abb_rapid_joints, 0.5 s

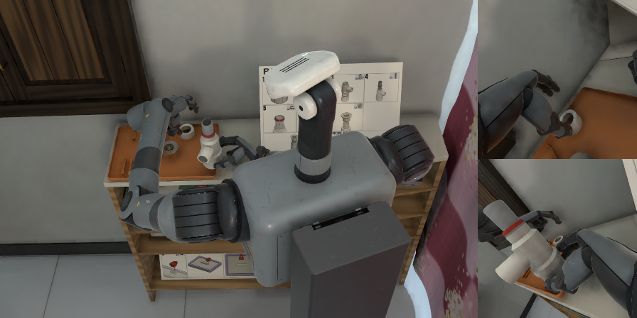R joints 22 31 -55 80 -105 -8 -137, 548 72 61, 19 93 -30, 98 -19 1, 51, tips 17 12 124, 27 80 125, 6 79 125, -14 42 57. L joints 39 29 -28 69 74 -45 -39, 717 121 76, 21 -25 -95, -61 73 -32, 74, tips 17 -3 124, 28 -92 125, 6 -94 125, -13 -40 66. Torso joints 736. Base. Camera -551 308 1325, 63 -18 -75, -33 -94 -6
T_ROB_R: MoveAbsJ [21.9,31.5,-54.9,79.9,-104.9,-7.7,-136.6], vmax, fine, tool0;
T_ROB_R: g_MoveTo 50.7;
T_ROB_R: Set_thumb [16.8,12.2,123.8];
T_ROB_R: Set_index [26.6,80.0,124.9];
T_ROB_R: Set_middle [5.6,78.8,125.2];
T_ROB_R: Set_ring [-13.5,42.5,56.8];
T_ROB_L: MoveAbsJ [38.7,28.8,-28.0,69.2,73.8,-45.4,-39.2], vmax, fine, tool0;
T_ROB_L: g_MoveTo 74.3;
T_ROB_L: Set_thumb [16.7,-2.6,123.7];
T_ROB_L: Set_index [27.7,-92.3,124.7];
T_ROB_L: Set_middle [5.6,-94.4,124.5];
T_ROB_L: Set_ring [-13.1,-40.0,66.5];
Set_torso [736.4];
Set_base [0.0,0.0,0.0];

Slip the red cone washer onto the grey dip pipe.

T_ROB_R: MoveAbsJ [21.9,31.5,-54.9,80.0,-104.9,-7.8,-136.6], vmax, fine, tool0;
T_ROB_R: g_MoveTo 35.7;
T_ROB_R: Set_thumb [20.7,50.2,113.8];
T_ROB_R: Set_index [26.6,61.2,121.9];
T_ROB_R: Set_middle [4.6,61.5,120.8];
T_ROB_R: Set_ring [-13.3,41.7,57.3];
T_ROB_L: MoveAbsJ [40.4,27.2,-28.1,65.0,75.0,-44.7,-41.9], vmax, fine, tool0;
T_ROB_L: g_MoveTo 44.9;
T_ROB_L: Set_thumb [16.9,-17.1,123.9];
T_ROB_L: Set_index [26.1,-74.6,124.8];
T_ROB_L: Set_middle [5.6,-76.7,124.5];
T_ROB_L: Set_ring [-13.1,-40.0,67.5];
